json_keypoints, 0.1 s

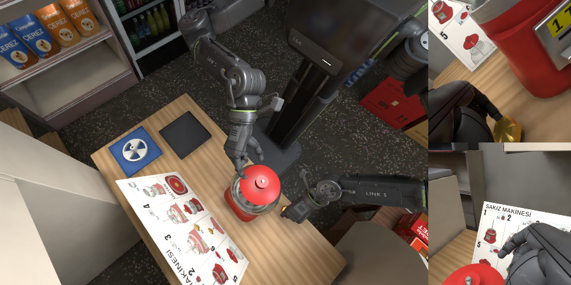R 518 144 1180, -8 65 -76, 99 12 0, 35, tips 13 7 105, 13 72 106, 5 37 63, -9 34 56, -18 33 50. L 438 314 887, 0 0 -100, -100 -1 0, 17, tips 12 -19 104, 12 -59 105, 6 -37 53, -8 -35 47, -18 -35 43. Base. Camera 682 199 1667, -25 -31 -92, -77 64 -1
{"right": {"points": [527.6, 66.3, 1270.9, 491.1, 140.9, 1180.1, 545.3, 147.7, 1180.3], "thumb": [12.8, 7.0, 104.6], "index": [12.9, 71.6, 105.6], "middle": [5.1, 36.7, 62.8], "ring": [-8.6, 34.2, 55.7], "little": [-17.6, 32.7, 49.7]}, "left": {"points": [438.9, 313.5, 1007.0, 419.9, 313.8, 887.1, 457.1, 314.1, 887.0], "thumb": [12.0, -18.6, 104.2], "index": [11.9, -59.5, 105.3], "middle": [5.6, -37.4, 53.1], "ring": [-8.3, -34.9, 47.3], "little": [-18.4, -34.7, 43.4]}, "base": [0.0, 0.0, 0.000]}

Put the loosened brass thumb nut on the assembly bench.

{"right": {"points": [527.6, 67.4, 1269.1, 491.2, 142.0, 1178.3, 545.1, 148.7, 1178.5], "thumb": [13.0, 7.0, 104.6], "index": [12.9, 71.0, 105.6], "middle": [5.1, 36.7, 62.6], "little": [-18.1, 32.6, 49.4]}, "left": {"points": [438.5, 313.1, 1005.1, 427.4, 313.2, 885.2, 449.0, 313.4, 885.1], "thumb": [13.8, -36.7, 99.4], "index": [14.7, -41.3, 99.3], "middle": [5.6, -37.4, 53.2], "ring": [-8.4, -35.1, 47.0], "little": [-18.1, -34.7, 43.4]}, "base": [0.0, 0.1, 0.000]}
